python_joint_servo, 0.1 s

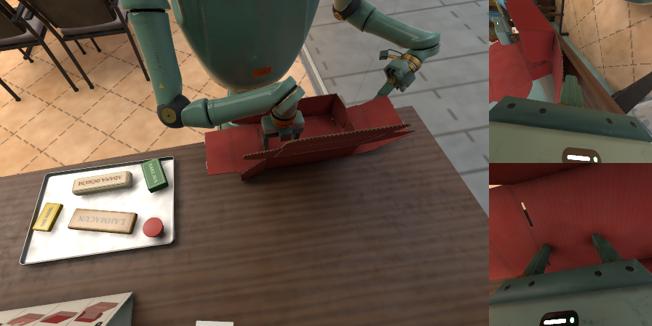R joints 38 10 -69 104 81 -130 130, 324 0 815, 1 0 -100, 14 99 0, 80. L joints -20 23 34 102 126 -111 18, 284 356 839, 34 -77 -54, 8 60 -80, 0. Torso joints 357. Base. Camera 730 -213 1482, -49 11 -86, 31 95 -5
right.servo_j([0.663, 0.182, -1.209, 1.809, 1.422, -2.277, 2.269])
right.gripper.move(0.080)
left.servo_j([-0.343, 0.410, 0.587, 1.776, 2.194, -1.933, 0.307])
left.gripper.move(0.000)
torso.move(0.357)
base.move(0.000, 0.000, 0.000)

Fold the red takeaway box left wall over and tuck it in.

right.servo_j([0.650, 0.186, -1.212, 1.798, 1.392, -2.250, 2.232])
left.servo_j([-0.326, 0.483, 0.539, 1.793, 2.227, -1.951, 0.386])
